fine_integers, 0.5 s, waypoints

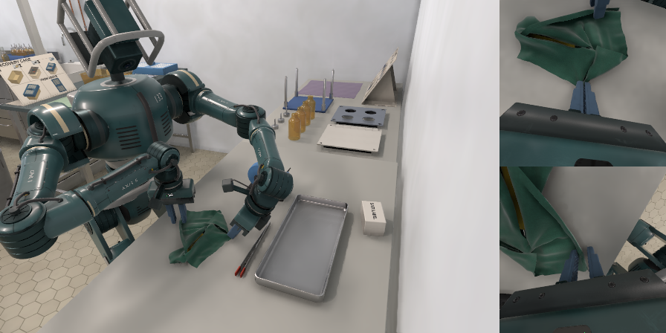R 311 -73 901, -10 11 -99, -76 -65 0, 18. L 471 -26 898, -54 -15 -83, -26 96 0, 2. Base. Camera 933 -485 1440, -57 67 -48, 77 63 -5
31085,-7275,90141,-27933,12766,2070,1798,47110,-2570,89802,3379,-25243,1053,162,0,0,0

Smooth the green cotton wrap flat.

31590,-7437,92561,-27808,12936,2162,2098,47082,-2555,89809,3380,-25244,1052,0,0,-2,0
